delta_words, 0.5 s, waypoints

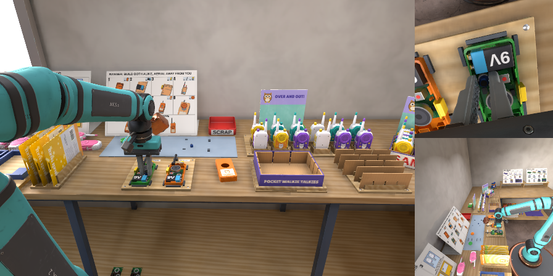R -212 489 766, 0 100 -1, -100 0 4, 14. Base. Camera 523, -1 43 90, 100 2 0

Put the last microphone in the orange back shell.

R right 25 up 35 away 42 cw 1 open 4 B500500500
